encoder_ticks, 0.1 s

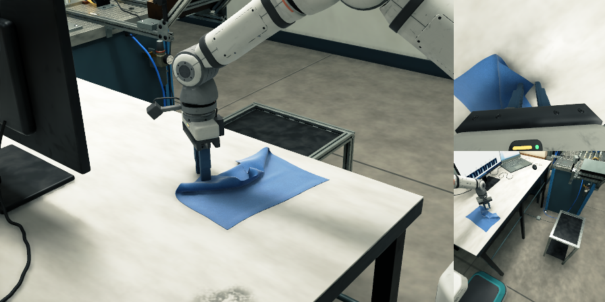R joints -12 48 79 2 55 -48, 681 139 15, -3 2 -100, 86 -52 -4, 24. Torso joints 503. Camera -68 900 616, 59 -66 -46, -76 -65 -3
1910,2598,2942,2069,2669,1503,24,503

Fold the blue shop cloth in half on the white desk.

1910,2601,2942,2070,2667,1514,24,503
